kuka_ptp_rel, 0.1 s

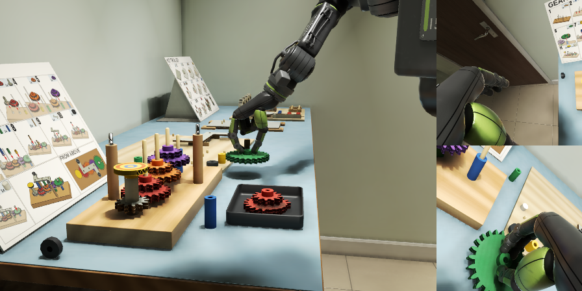R joints 68 114 -117 139 9 -50 100, 225 -454 886, 0 0 -100, 81 -59 0, 14, tips 15 33 124, 23 63 125, 6 63 125, -9 40 58, -21 40 52. L joints 107 6 -62 95 71 -116 80, 424 -45 1273, 0 0 -100, -100 0 0, 96, tips 15 12 123, 21 -106 124, 4 -106 125, -13 -107 122, -28 -104 102. Torso joints 472. Base. Camera 665 493 1108, -35 -91 -20, -93 36 0

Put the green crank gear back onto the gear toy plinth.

R: PTP_REL {A1 -0.35, A2 -0.43, A3 5.46, A4 0.62, A5 6.14, A6 -1.93, A7 -3.21}
R: GRIP(0.1)
R: SET_ring({ring_x -0.9, ring_y 0.7, ring_z -0.7})
R: SET_little({little_x -0.4, little_y 0.9, little_z -0.6})
L: PTP_REL {A1 0.01, A2 -0.04, A3 -0.02, A4 -0.05, A5 -0.01, A6 0.01, A7 -0.01}
